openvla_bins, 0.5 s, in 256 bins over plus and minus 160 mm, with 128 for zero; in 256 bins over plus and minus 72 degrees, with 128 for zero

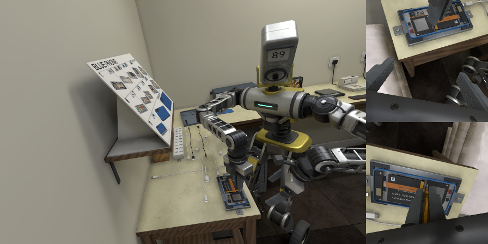R 224 251 713, 17 90 41, 46 29 -84, 9. L 325 250 652, -41 67 62, 46 -43 77, 107. Base. Camera 612, -17 -90 -41

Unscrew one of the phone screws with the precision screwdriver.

129 131 129 127 125 127 11 128 128 128 128 128 128 249 128 128 128
